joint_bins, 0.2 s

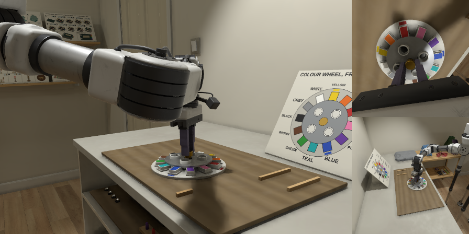R joints 58 74 -91 118 75 -97 113, 668 11 61, 0 0 -100, -81 -59 0, 25. Torso joints 652. Base. Camera 285 -664 273, 45 88 -15, 89 -46 -3

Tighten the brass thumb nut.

128 128 129 128 128 128 148 0 128 128 128 128
